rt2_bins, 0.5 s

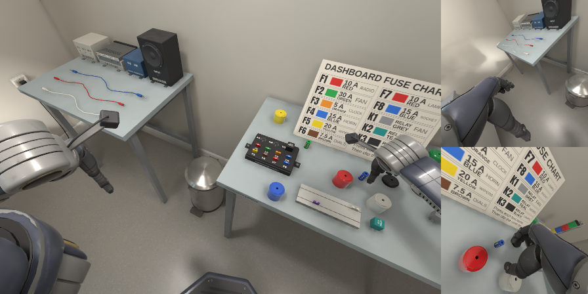R 516 -412 86, -4 -15 -99, 78 -63 6, 45, tips 15 17 124, 23 77 125, 6 77 125, -10 40 66, -21 39 59. L 303 336 234, 8 -5 -100, -58 -82 0, 96, tips 15 12 123, 21 -106 124, 4 -106 125, -13 -107 122, -28 -104 102. Base. Camera 108 13 626, 62 11 -77, 17 -99 0

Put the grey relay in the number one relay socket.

0 112 92 127 132 125 56 135 128 128 128 128 128 128 128 128 128 128 128 128 128 128 128 128 128 128 128 128 128 0 128 128 128 128 128 128 128 128 128 128 128 128 128 128 128 128 128 128
